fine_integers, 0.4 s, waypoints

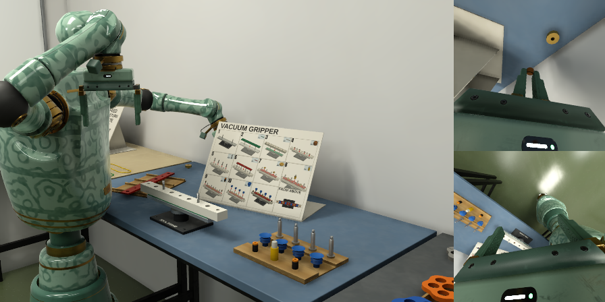R 288 -338 388, 0 0 -100, -99 -17 0, 110. L 536 461 115, 50 -18 -84, 36 93 1, 13. Base. Camera 653 -1489 586, -8 97 -23, 100 8 -1
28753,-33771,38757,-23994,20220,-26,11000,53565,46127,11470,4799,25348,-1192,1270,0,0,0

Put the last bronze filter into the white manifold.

28755,-33811,38753,-23974,20232,-14,11000,41985,35991,11686,9821,24081,-2850,0,-1,26,-4
